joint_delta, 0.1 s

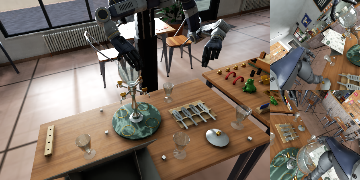R joints -29 98 95 115 -62 -99 -117, 425 -274 392, 0 0 -100, 85 53 0, 96, tips 15 -25 116, 21 117 116, 4 118 118, -13 119 114, -28 115 94. L joints 62 23 -64 104 66 -60 -43, 501 97 331, 32 -38 -86, -56 66 -50, 48, tips 15 -4 124, 15 -89 125, 6 -43 74, -10 -40 66, -21 -39 59. Torso joints 701. Base. Camera 1110 -420 765, -78 18 -61, 30 95 -10

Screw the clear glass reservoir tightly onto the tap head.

R567547541421395456347500t500500500i500501500m500500500r500499500l500501499 L498504501503500499506499t500500500m500500500r500500500l500500500 T497 B500500500
